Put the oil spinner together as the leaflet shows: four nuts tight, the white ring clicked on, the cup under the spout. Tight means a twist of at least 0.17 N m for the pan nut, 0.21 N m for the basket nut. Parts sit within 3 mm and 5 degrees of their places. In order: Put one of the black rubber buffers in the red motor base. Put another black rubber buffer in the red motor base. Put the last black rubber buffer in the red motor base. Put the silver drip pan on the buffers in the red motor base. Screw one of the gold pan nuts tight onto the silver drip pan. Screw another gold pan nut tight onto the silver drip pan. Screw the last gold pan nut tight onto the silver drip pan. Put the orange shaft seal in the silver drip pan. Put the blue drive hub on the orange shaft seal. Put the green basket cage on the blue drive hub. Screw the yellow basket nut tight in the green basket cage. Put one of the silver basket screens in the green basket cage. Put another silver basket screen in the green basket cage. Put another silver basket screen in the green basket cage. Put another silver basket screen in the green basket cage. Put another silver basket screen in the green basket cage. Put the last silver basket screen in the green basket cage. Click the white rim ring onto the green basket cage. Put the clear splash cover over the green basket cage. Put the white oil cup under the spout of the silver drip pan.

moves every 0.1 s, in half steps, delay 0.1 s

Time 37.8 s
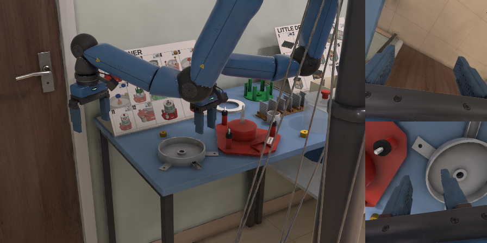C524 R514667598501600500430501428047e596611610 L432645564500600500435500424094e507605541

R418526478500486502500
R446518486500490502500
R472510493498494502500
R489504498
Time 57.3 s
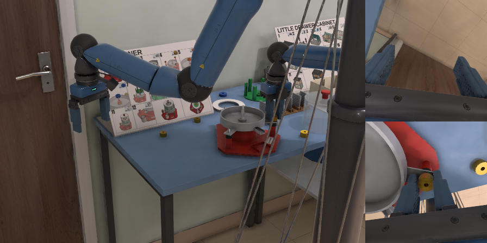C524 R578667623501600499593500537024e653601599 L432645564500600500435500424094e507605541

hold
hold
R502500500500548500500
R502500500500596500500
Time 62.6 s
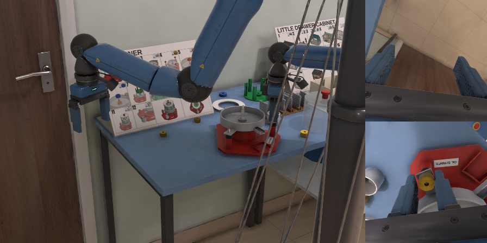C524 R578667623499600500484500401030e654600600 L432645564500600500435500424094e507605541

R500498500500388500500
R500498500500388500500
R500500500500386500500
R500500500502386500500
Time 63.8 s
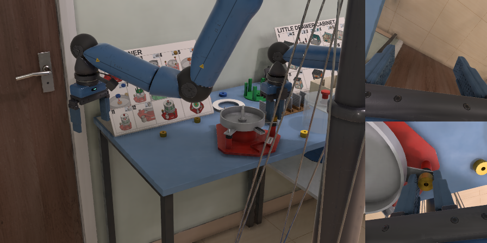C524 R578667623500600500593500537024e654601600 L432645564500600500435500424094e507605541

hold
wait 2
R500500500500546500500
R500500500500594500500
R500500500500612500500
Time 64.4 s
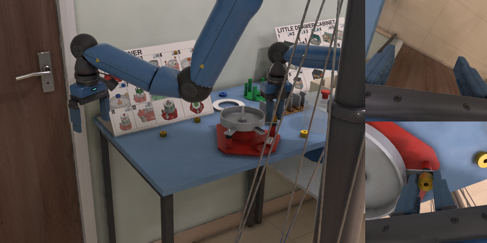C524 R578667623500600500599500513024e654601599 L432645564500600500435500424094e507605541

R500500500500612500500
R500500500500612500500
R500500500500612500500
R500500500500614500500
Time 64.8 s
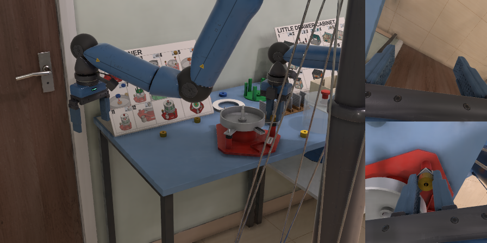C524 R578667623500600500575500434024e654600600 L432645564500600500435500424094e507605541

R500500500500614500500
R500500500500612500500
R500500500500612500500
R500500502500612502500
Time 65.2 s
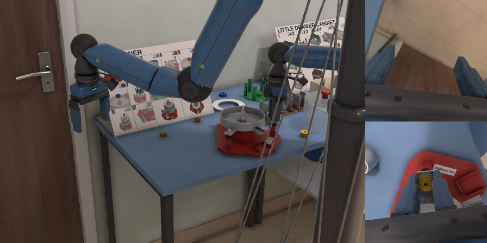C524 R578667623500600500499500400024e654600600 L432645564500600500435500424094e507605541

R498500502500614502500
R498500502500614500500
R500500502500612500500
R500500502500612500500
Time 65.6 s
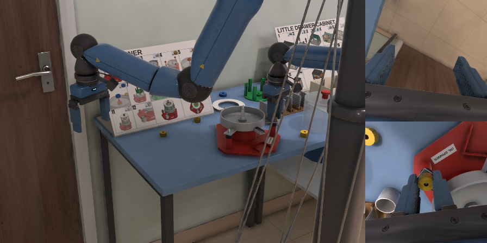C524 R578667623500600500424500435024e654600600 L433644564500600500435500424094e507605541

R500500502500614500500
R500500502500614500500
R500500502500612500500
R500500502500612500500
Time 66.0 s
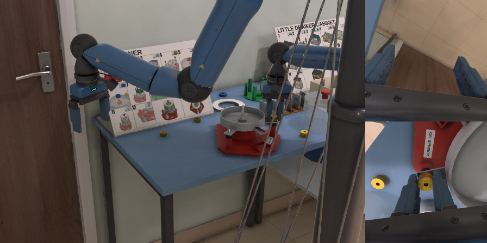C524 R578667623500600500403500526024e654601600 L432645564500600500435500424094e507605541

R500500502500614500500
R500500502500614500500
R500500502500612500500
R502500502500612500500
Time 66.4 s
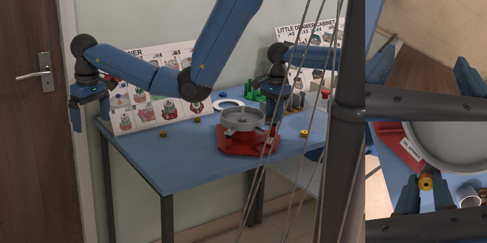C524 R578667623501600500447500585024e654601600 L432645564500600500435500424094e507605541

R502500502500606500515
R502500502500566500506
R502500502500524500500
hold
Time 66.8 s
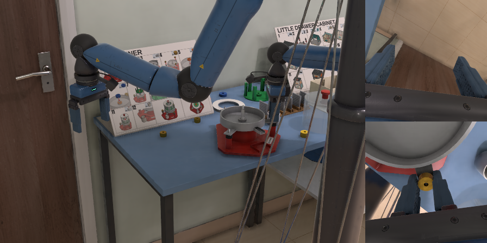C524 R578667623500600500505500600024e654601600 L432645564500600500435500424094e507605541

hold
hold
hold
hold
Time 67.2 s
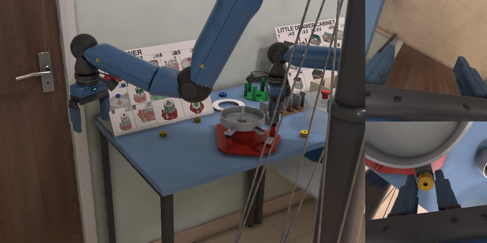C524 R578667623500600500506500600030e654601600 L432645564500600500435500424094e507605541

hold
hold
R500500500500452500500
R500500500500404500500
R500500500500388500500
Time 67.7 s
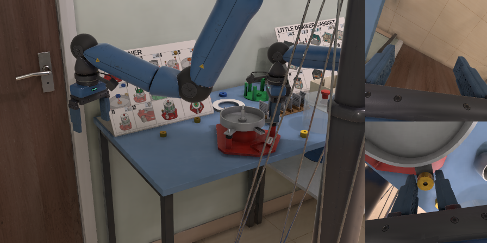C524 R578667623500600500492500600030e654601600 L432645564500600500435500424094e507605541

R500498500500388500500
R500498500500388500500
R500500500500386500500
R500500500500386500500
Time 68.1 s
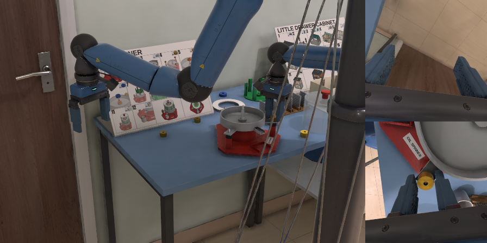C524 R578667623500600500420500559030e654601600 L432645564500600500435500424094e507605541

R500500500500388500500
R500498500500388500500
R500498500500388500500
R500500500500388500500
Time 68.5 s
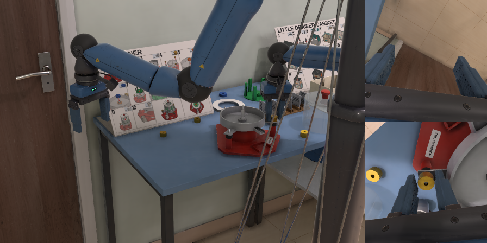C524 R578667623500600501403500478030e654601600 L432645564500600500435500424094e507605541

R500500500500388500500
R500500500500386500500
R500500500500388500500
R500500500500388500500
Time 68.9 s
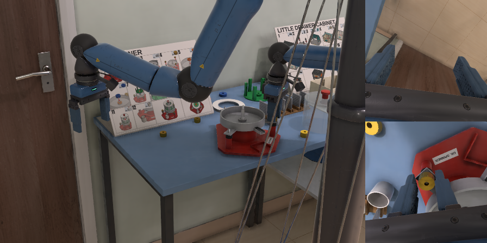C524 R578667623500600500453500412030e654600600 L432645564500600500435500424094e507605541

R500498500500386500500
R500498500500386500500
R500500500500388500500
R500500500500388500500
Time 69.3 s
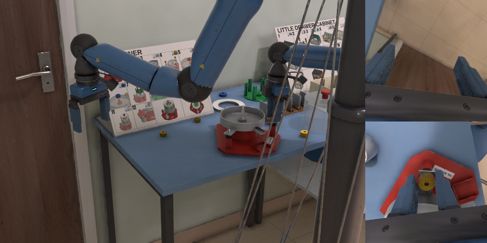C524 R578667623500600500536500407030e654600599 L432645564500600500435500424094e507605541

R500498500500388500500
R500498500500388500500
R500500500500386500500
R500500500500386500500
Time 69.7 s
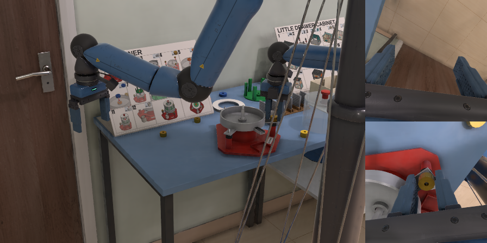C524 R578667623500600499594500466030e654601599 L432645564500600500435500424094e507605541

R502500500500396500470
R502500500500436500500
R500500500500476500500
hold
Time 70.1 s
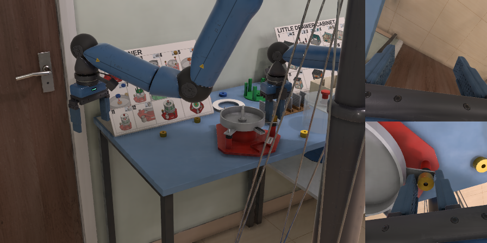C524 R578667623501600499594500535029e653601599 L432645564500600500435500424094e507605541

hold
hold
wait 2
R500500500500548500500
R500500500500596500500
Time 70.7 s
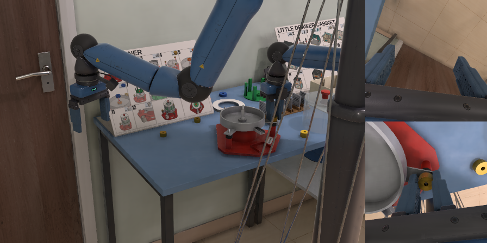C524 R578667623500600499593500537023e653601599 L432645564500600500435500424094e507605541

R500500500500612500500
R500500500502612500500
R500500500502612500500
R500500500500614500500
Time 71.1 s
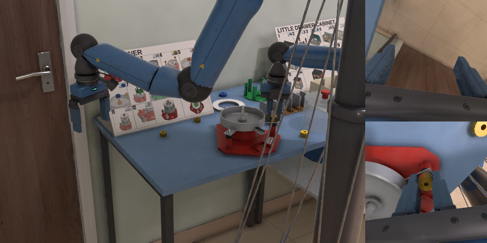C524 R578667623500600499592500461023e654601599 L432645564500600500435500424094e507605541

R500500500500614500500
R500500500500612500500
R500500500500612500500
R500500500500612500500
